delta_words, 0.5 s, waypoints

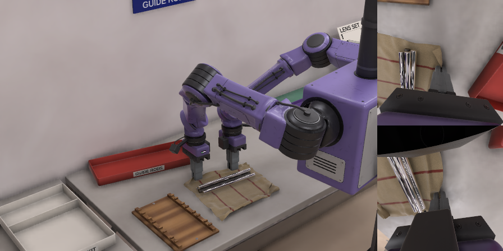R 130 1001 1620, 3 100 -6, -51 7 86, 5. L 8 1002 1563, 3 100 -5, -52 6 86, 2. Base. Camera 1815, -1 46 89, 100 2 0

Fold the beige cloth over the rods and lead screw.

R right 3 down 1 near 4 tipaway 0 open 2 L right 2 down 2 near 5 close 2 B500500500
